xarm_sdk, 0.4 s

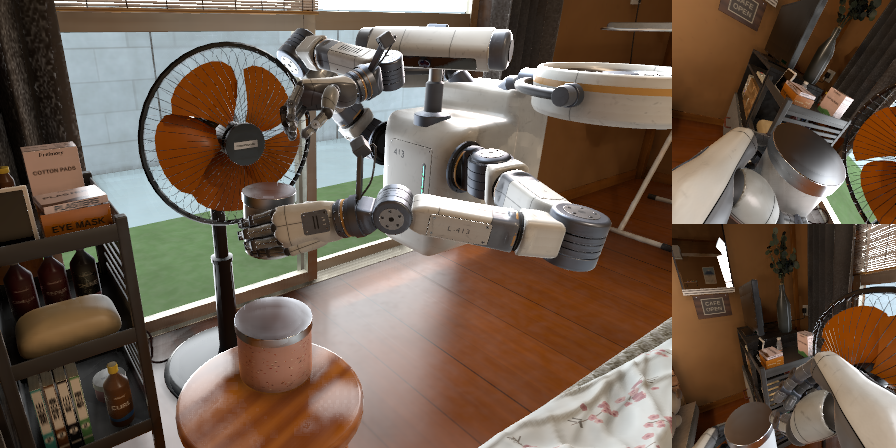R 396 36 709, 66 37 -65, 68 -67 30, 8, tips 15 35 124, 21 58 125, 4 58 125, -13 59 122, -27 61 109. L 478 74 565, 2 -91 -42, -100 1 -7, 77, tips 14 -4 125, 21 -96 125, 4 -96 125, -13 -93 122, -27 -92 108. Camera 829 762 885, -53 -75 -39, -82 57 1
right.set_servo_cartesian([396.4, 36.2, 708.6, 155.2, -43.8, 62.9])
right.set_gripper_position(69)
right.move_thumb(15.1, 35.4, 124.4)
right.move_index(21.0, 58.1, 125.2)
right.move_middle(4.0, 58.2, 124.9)
right.move_ring(-12.5, 59.2, 122.0)
right.move_little(-27.5, 61.1, 109.4)
left.set_servo_cartesian([478.5, 74.1, 564.7, -170.8, -64.6, -98.8])
left.set_gripper_position(681)
left.move_thumb(13.9, -4.2, 124.6)
left.move_index(20.8, -96.0, 125.4)
left.move_middle(3.8, -96.3, 125.3)
left.move_ring(-12.9, -93.2, 121.6)
left.move_little(-27.3, -92.4, 108.0)

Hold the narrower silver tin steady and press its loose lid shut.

right.set_servo_cartesian([393.6, 29.8, 699.8, 142.6, -35.2, 75.3])
right.set_gripper_position(71)
right.move_thumb(15.1, 35.1, 124.5)
right.move_index(21.0, 57.9, 125.0)
right.move_middle(4.0, 58.5, 124.5)
right.move_little(-27.4, 61.1, 109.4)
left.set_servo_cartesian([410.4, 32.8, 601.3, -171.4, -64.9, -98.6])
left.set_gripper_position(549)
left.move_thumb(15.6, -43.1, 118.7)
left.move_index(20.0, -75.6, 126.6)
left.move_middle(3.9, -83.1, 124.3)
left.move_ring(-12.7, -87.7, 121.8)
left.move_little(-27.2, -92.4, 108.5)
